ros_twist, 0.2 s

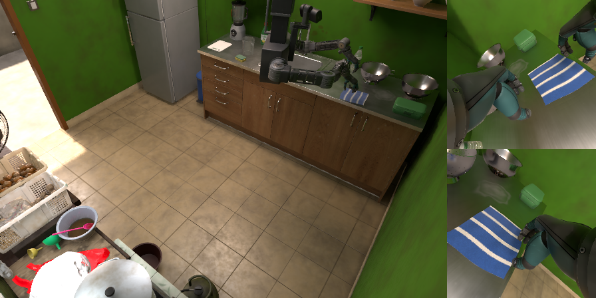R 581 113 316, 0 1 -100, 98 -18 0, 44, tips 15 17 124, 24 76 125, 6 76 126, -10 41 66. L 570 315 373, 0 1 -100, -96 28 1, 44, tips 15 -17 124, 21 -76 125, 4 -77 125, -12 -77 122. Base. Camera 203 -2080 1575, -20 70 -69, 96 28 0

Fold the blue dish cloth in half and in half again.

right_twist: {linear: {x: 0.027, y: -0.007, z: -0.046}, angular: {x: 0.00, y: 0.00, z: 0.00}}
right_gripper: {position: 0.044}
right_thumb: {thumb_x: 0.000, thumb_y: 0.000, thumb_z: 0.000}
right_index: {index_x: 0.000, index_y: 0.000, index_z: 0.000}
right_middle: {middle_x: 0.000, middle_y: 0.000, middle_z: -0.005}
right_ring: {ring_x: 0.000, ring_y: 0.000, ring_z: 0.000}
left_twist: {linear: {x: 0.123, y: -0.139, z: -0.127}, angular: {x: 0.01, y: -0.02, z: -0.23}}
left_gripper: {position: 0.044}
left_thumb: {thumb_x: 0.000, thumb_y: 0.000, thumb_z: 0.000}
left_index: {index_x: 0.000, index_y: 0.000, index_z: 0.000}
left_middle: {middle_x: 0.000, middle_y: 0.000, middle_z: 0.000}
left_ring: {ring_x: 0.000, ring_y: 0.000, ring_z: 0.000}
cmd_vel: {linear: {x: 0.000, y: 0.000}, angular: {z: 0.00}}
